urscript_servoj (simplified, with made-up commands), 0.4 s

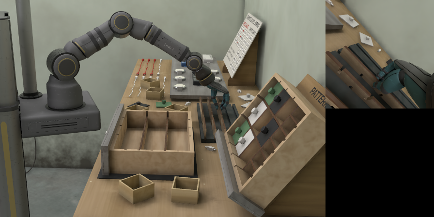R joints -9 53 -28 75 29 22 -6, 654 -101 43, 0 -1 -100, 94 -34 0, 0, tips 12 33 104, 18 44 105, 1 45 105. Torso joints 530. Base. Camera -85 -1601 593, 30 90 -32, 95 -31 1
servoj([-0.1533, 0.9184, -0.4816, 1.3025, 0.5058, 0.3817, -0.0962])
rq_move(255)
set_thumb([0.012, 0.033, 0.104])
set_index([0.018, 0.044, 0.105])
set_middle([0.001, 0.045, 0.105])
set_torso([0.530])
set_base([0.000, 0.000, 0.0000])

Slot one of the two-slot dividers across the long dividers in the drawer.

servoj([-0.1673, 0.8806, -0.5026, 1.3089, 0.4924, 0.4167, -0.0863])
set_thumb([0.019, 0.069, 0.079])
set_index([0.016, 0.019, 0.089])
set_middle([0.005, 0.032, 0.097])
